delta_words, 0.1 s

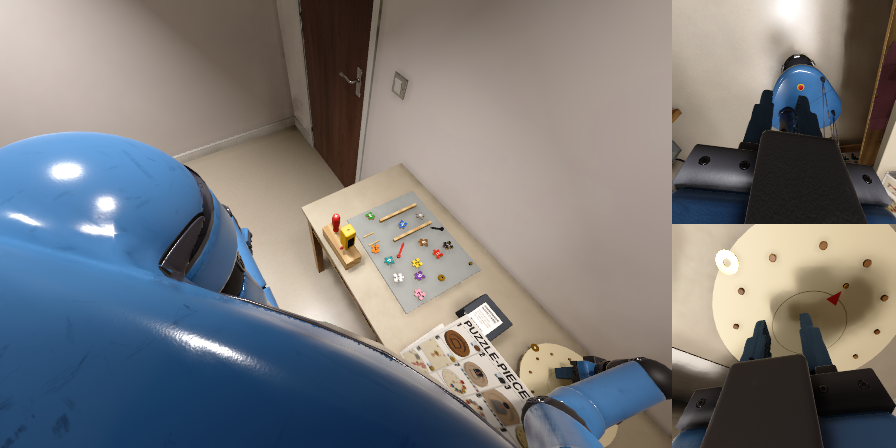R 693 853 -12, 0 100 0, 95 0 -30, 35. L -307 742 337, 0 100 0, 99 0 15, 26. Base. Camera 938, 0 85 52, 100 0 0

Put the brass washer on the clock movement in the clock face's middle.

R left 16 away 42 ccw 16 open 5 L down 1 away 1 tipaway 0 B500500500
